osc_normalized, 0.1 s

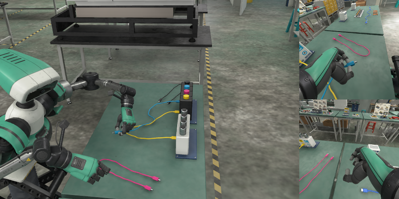R 492 -294 1045, 11 53 -84, 98 -21 0, 19, tips 17 23 106, 17 71 107, 6 44 74, -10 41 66, -22 39 60. L 456 135 898, -41 -27 -87, -57 82 1, 2, tips 18 -34 106, 18 -57 108, 6 -45 62, -10 -43 55, -22 -42 51. Base. Camera 795 -1056 1754, -13 87 -48, 99 13 -3

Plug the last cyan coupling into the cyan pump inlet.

[0.000, 0.000, 0.000, 0.000, 0.000, 0.000, 0.61, 0.000, 0.000, 0.000, 0.000, 0.000, 0.000, 0.000, 0.000, 0.000, 0.000, 0.000, 0.000, 0.000, 0.000, 0.000, 0.030, -0.003, -0.002, -0.005, 0.010, 0.112, 1.00, 0.000, 0.000, 0.000, 0.000, 0.000, 0.000, 0.000, 0.000, 0.000, 0.000, 0.000, 0.000, 0.000, 0.000, 0.000, 0.000, 0.000, 0.000]
